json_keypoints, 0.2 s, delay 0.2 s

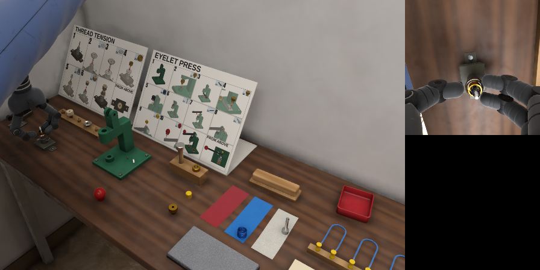R 533 308 51, 6 0 -100, 99 -14 6, 24, tips 0 -24 158, 15 23 160, -15 23 160. Base. Camera 103 -750 763, 63 51 -58, 63 -78 0
{"arm": {"points": [525.7, 308.2, 170.3, 511.4, 310.9, 49.1, 555.4, 304.7, 52.0], "thumb": [0.0, -24.2, 158.3], "index": [15.2, 22.7, 160.1], "middle": [-15.2, 22.9, 160.3]}, "base": [0.0, 0.0, 0.000]}

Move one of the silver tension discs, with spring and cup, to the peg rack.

{"arm": {"points": [526.0, 308.8, 170.2, 515.1, 310.9, 49.2, 553.4, 305.5, 51.9], "thumb": [0.0, -19.2, 158.3], "index": [15.2, 17.7, 160.1], "middle": [-15.2, 17.9, 160.3]}, "base": [0.0, 0.1, 0.000]}
